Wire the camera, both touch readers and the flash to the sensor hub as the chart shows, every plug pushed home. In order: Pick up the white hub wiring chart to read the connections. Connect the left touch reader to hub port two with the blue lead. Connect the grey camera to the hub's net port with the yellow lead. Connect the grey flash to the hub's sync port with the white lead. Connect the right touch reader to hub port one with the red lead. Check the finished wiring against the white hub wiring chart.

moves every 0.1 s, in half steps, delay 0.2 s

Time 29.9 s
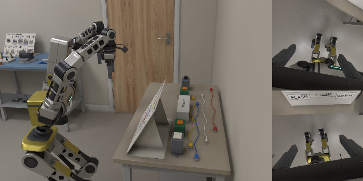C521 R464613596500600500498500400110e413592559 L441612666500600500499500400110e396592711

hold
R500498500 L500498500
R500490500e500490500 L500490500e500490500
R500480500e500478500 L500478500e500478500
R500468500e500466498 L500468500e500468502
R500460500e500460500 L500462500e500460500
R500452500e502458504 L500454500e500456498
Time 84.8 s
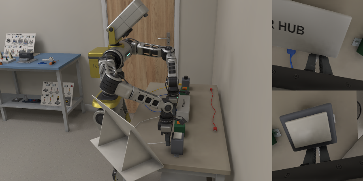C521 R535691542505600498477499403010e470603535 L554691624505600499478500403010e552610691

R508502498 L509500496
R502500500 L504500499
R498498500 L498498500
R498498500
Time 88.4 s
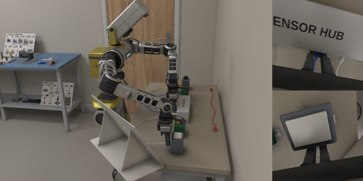C521 R535691542508600498478500403010e468603534 L556691640504600499478500403017e556608706

L520506496
L512504497
L506502499
L502500500
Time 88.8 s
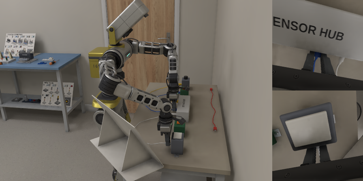C521 R535691542508600498478500403010e468603534 L556691640505600499478500402017e556607706

L502500500
hold
hold
R498498500500500502518 L502500500500500498517
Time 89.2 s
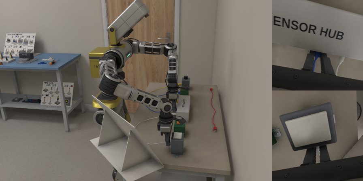C521 R535691542507600498478500403010e468603534 L556691640506600499478500402017e556607707

hold
hold
hold
R494476501 L496478501
R486434503 L488436501e504456507
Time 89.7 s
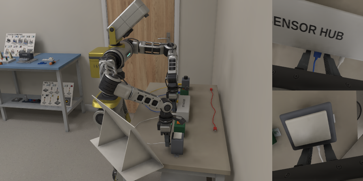C521 R535691542506600498478500403028e468603534 L556691640507600498478500402034e556607707

R495414507501510496500e471490498 L496412511498492498500e504440526
R516422515504528491500e478486501 L518420527492478493500
R538448524506538489500 L545446547488466490500
R554474531504538489500 L564470566487464488500
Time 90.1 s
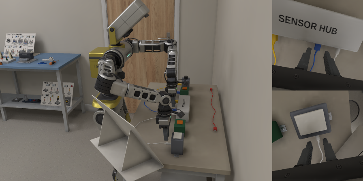C521 R534678544508600498472501404028e461600534 L556678641508600497482499402034e557597712

R562492538504534489472 L570488577487466488466
R566498539504532489500 L573498578488466490500
R565498537504532489500 L573500578488466490500
R564498537504532489500 L573500580490468490500
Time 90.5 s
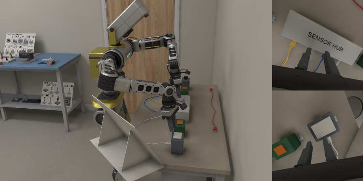C521 R545672550517599498448507415013e470599535 L569672655518598491507489401013e555595731

R562500540504532489500 L573500580489468488500
R564500537504532489500 L575498578487468488500
R564500537504532489500e560496522 L575498580487466488500
R564500537504532489500e559496524 L575498582488466490500
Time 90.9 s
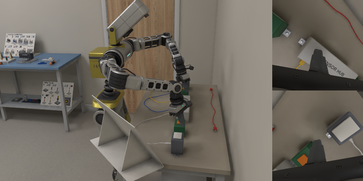C521 R559672559523597496430514430000e483598538 L585672672528595488530479407000e551596746

R562500538504532489500e559496528 L575500582490468490500
R562498538504532489500 L575500582489468488500
R564496537504532489500 L573498580487466488500e479502533
R562498538504532489500 L573496580487466488500
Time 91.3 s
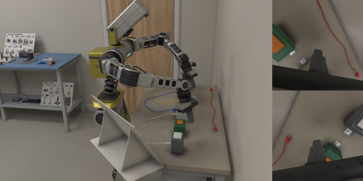C521 R572672566529595492417521449000e495597544 L601671689538592488549469419000e545598757

R562500538504532489500 L573496580489468488500
R562500538504532489500 L573500580490468490500
R563498535504532489500 L573498580488466490500
R563498535504532489500 L573496580487468488500
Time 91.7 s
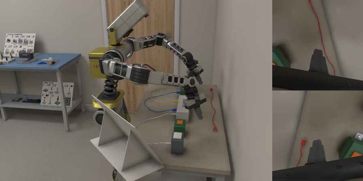C521 R586672574534593487409529470000e507599552 L616671707548587490564457436000e542600761

R561500536504532489500 L573498582489468488500
R561500536504532489500 L573500582489468488500
R563506533504532489500 L574504574487468488500
R562514529504530489500 L572514568488468490500
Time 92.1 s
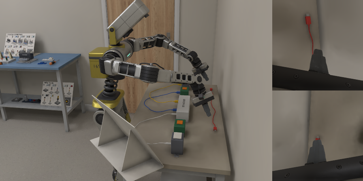C521 R599672582537591481407537494000e518601564 L632671724556582496574447457000e542603761

R557532518502528491500 L568532547490472490500
R552552503502524491500 L560554520494478491500
R538550496501516494500 L541552501497486495500
R518526496 L520528496
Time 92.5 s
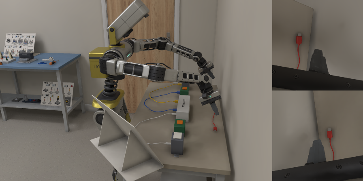C521 R612676587538589475411543515000e526609579 L647675737563578502576439479000e548611752

R504504499500502498500 L503506497
hold
hold
hold
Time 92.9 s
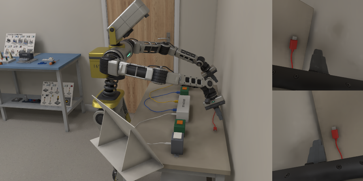C521 R615681587539588473413545520000e528612583 L651681736564577504576438483000e549614748

R498526500500500502500 L498528500500500502500
R494552501501500504500 L494552501499500504500
R496560501 L494560499
R498548498500500502500 L497548503500500502500
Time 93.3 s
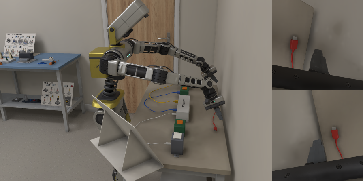C521 R615685587538589473412544520000e528615585 L650685737563578504577439482000e550617745

R498538500 L498540500
R498532500 L496534501500500502500
R487520505501500506500 L480520504502500508500
R473506506503498512500 L463506508503500516500
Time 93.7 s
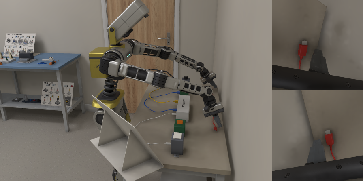C521 R615695587537589474412542520000e528621590 L650695737562579504578440482000e550623740

R465500508503500514500 L452500513504498520500
R462502506503500514500 L449502511504500520500
R463502508503500516500 L451502511504500520500e496470528
R465500508503500516500 L450504513505500521500e495478524
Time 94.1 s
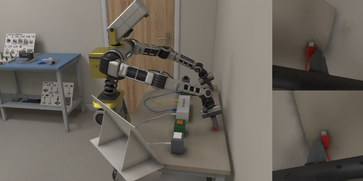C521 R609697588530592475409535521000e527619586 L642696738553585506584449482000e548619748

R465500508503500516500 L450504513505500521500e493484522
R464496506503500516500 L455496510504500520500
R480472504505504511500 L474472504501496516500
R495452503506506507534 L490450500499492513534
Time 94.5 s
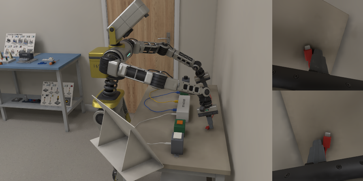C521 R601697590519596478405524521000e526618582 L631697741540591509591463480000e547614753

R497452505508512507500 L495452497495486513500
R491470504510516508500 L489468498493478516500
R489478505512518510500 L487478499494476520500
R489480505512518510500 L487480499494476520500
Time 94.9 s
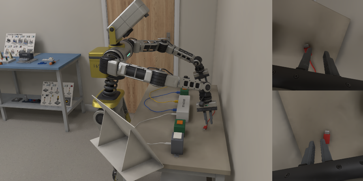C521 R599688591512597481406517528034e526613581 L628688741529595510595472488034e547610753

R489478506512518510500 L487480497492476520500
R489480506512516510500 L487480497494478518500
R493488504508510507500 L491488498496486511500
R496496501502504502500
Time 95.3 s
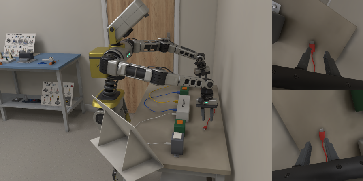C521 R597684592504599490409508542034e527612581 L625684741513599509599486507034e550609747

hold
hold
R498516500500502500500 L502514498500490498500
R496530501500506500500 L501528494501480496500
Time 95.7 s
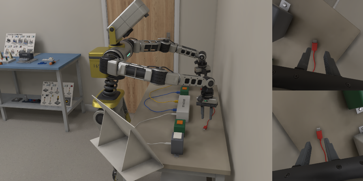C521 R596683592502600492411505545034e527612580 L625683741510599508599489511034e550609747

R496538501500506500500 L500536492503478493500
R496536501500506500500 L501536494503478493500
R496540501 L502538498501486496500
R500540500 L500540500
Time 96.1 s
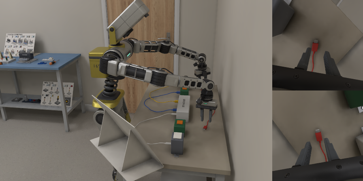C521 R595689592501600492412505548034e526615582 L625688739512599510596486523034e551612745

R500536500 L500534500
R500526500 L500524500
R500516500 L500516500
R502510500500500500466 L500512500500500500466
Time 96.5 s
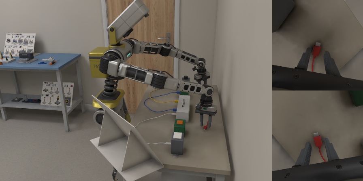C521 R595697592501600492413505549034e527620585 L625696739513599511595485527034e551616742

R500506500
L502508502
R500504500
hold
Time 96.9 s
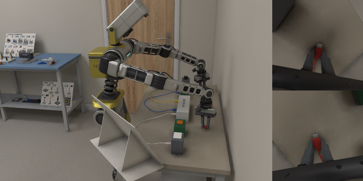C521 R595698592501600492413505549017e527620586 L625698739513599511595485528017e551617741

hold
R491458498498494500500 L496460499500508500500
R481412496498486500500 L489414496502516500500
R474382493500482500500 L483384496502520500500
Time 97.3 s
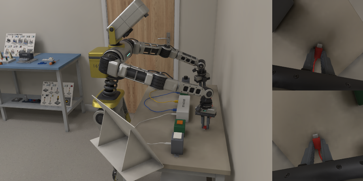C521 R595698592501600492413505548017e526619583 L625697739512599511595485527017e551615743

R470384494500480502500 L478386493500522502500
R461396492500476502500 L469400488501526504500
R448412489500470502500 L455416481503532503500
R437438485500466502500 L440440476503538503500
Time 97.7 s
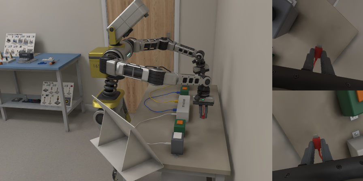C521 R589675591503600491407506536017e521605568 L621674738514598510598485512017e546602756

R433464486500466502500e453470445 L430466472503540503500e463474547
R430486487499466504500 L428488471501540504500
R427496485499464504500 L426498469501538506500
R427500483500464502500 L426502469503538505500
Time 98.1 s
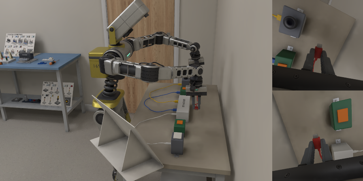C521 R576664589504600492401505512017e511598556 L608663732515599508598486484017e538596766

R429502483500464502500 L426500469503540503500
R429500485500466502500 L428500469503540503500
R429500485498466502500 L428500469501540504500
R431500485498464502500 L430500468501538504500
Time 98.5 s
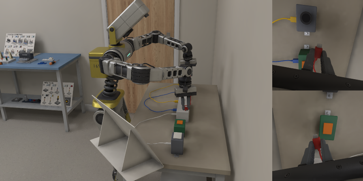C521 R561664585505600492401504485017e499598546 L592663726515599506589489457017e532596772

R431500484500464502500 L429500466503538503500
R431500486500466502500 L429502465503540503500
R434504488500466502500 L430504460503540503500
R443508494498466502500 L434508451501538504500e507496494
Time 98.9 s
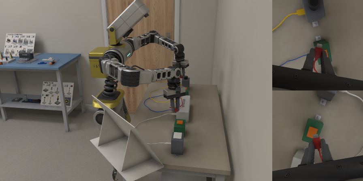C521 R546663582506600494408503460017e486598539 L577663719514599503573492433017e528597776

R452512498498464502500 L440510442503538503500e524490478
R462514504500464502500e469502490 L448514430503540503500
R471518508500466502500 L453518418503540503500
R478520513500466502500 L455522409501538504500
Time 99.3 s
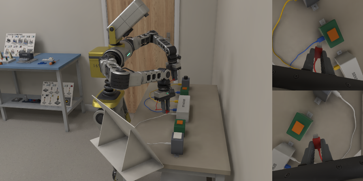C521 R534665581507600495422502438017e477600536 L563665708513599502551495414017e533595772

R481526515500466502500 L457526407501538504500
R483524514500466500500 L457524407501540504500
R485522516498464500500 L457522407503540503500
R485524516498464502500 L457524405502538502500
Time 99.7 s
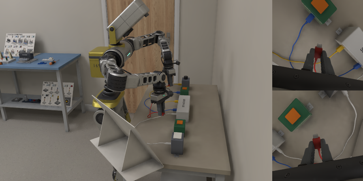C521 R529670584507600497440501420017e475601536 L554670689510599500524497403017e546596756

R485526516500466502500 L460526404500538502500
R493532514500468500500 L471532408501538504500
R506538511500470500500 L485536415501534504500
R528546506500478500500 L511544436500524502500
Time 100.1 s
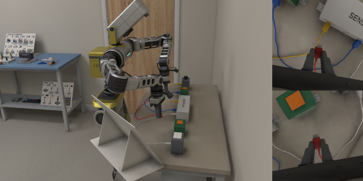C521 R526675587507600498462500407017e477603536 L545675669508600499496500400017e555600734

R543552501500486500500 L534550458500514500500
R553554499500492500500e551514519 L547554473500508500500
R551548497500496500500 L547548481500506500500e501520477
R532528497 L530528489
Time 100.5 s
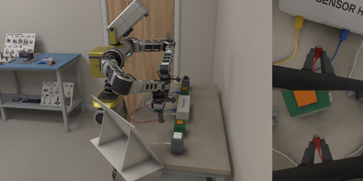C521 R533686588507600498477500403017e485606539 L548685656506600499480501402017e557607723

R512510499 L512508497
hold
hold
R506498490 L512500508
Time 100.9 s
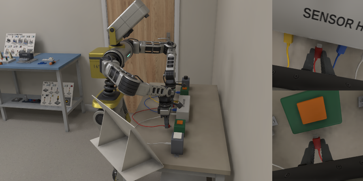C521 R538691588507600498478500403017e489607541 L554691654507600499478501403017e557608721

R514498480 L521500512
R517498482 L523498509
R514500491 L516498500
R514500497 L514500497
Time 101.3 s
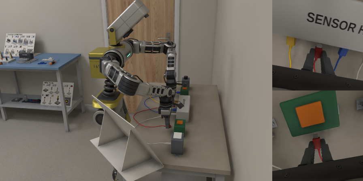C521 R540691585507600499478500403017e489607540 L556691656506600499478501403017e557608723

R514500497 L513500495
R518500496 L518500496
R521500495 L526500496
R520500496
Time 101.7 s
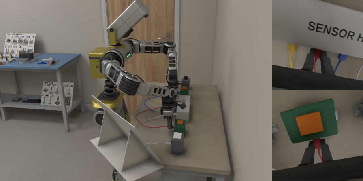C521 R543691584506600499478500403017e490607541 L559690655506600499478500403017e557608722

R518500496 L520502498
hold
hold
R520502496 L522504497
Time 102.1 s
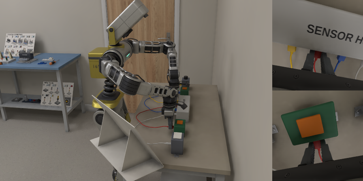C521 R543691584505600499478500403017e491607542 L559690655505600499477500403017e556608722

R521504495 L526506498499500494500
R523506495 L528508498
R525506494 L528508498
hold
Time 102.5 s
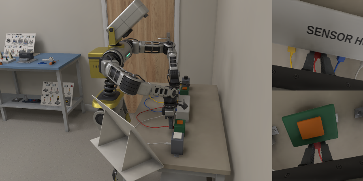C521 R544691584505600499478500403017e491607542 L560690655505600499477500403017e557608722

hold
R518504496 L518506500
R512502497 L513504501
R506502499 L507504503
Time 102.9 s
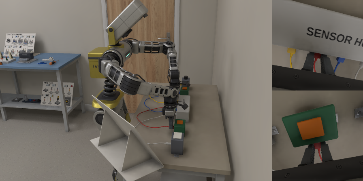C521 R544691584505600499478500402017e492608542 L560690655505600499477500403017e557608722

R502500500 L503502503
R502500500500500498500 L501502504
hold
hold
